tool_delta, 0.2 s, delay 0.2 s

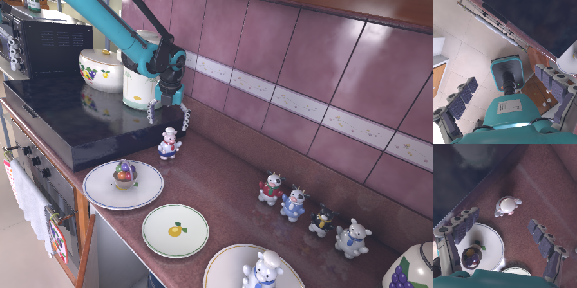R -92 401 809, 2 96 27, 100 0 -8, 103. L -577 269 704, 0 100 0, 100 0 9, 116. Camera 560, 10 48 87, 98 -20 0

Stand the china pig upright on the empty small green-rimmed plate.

R501501546 L500500500500500500500
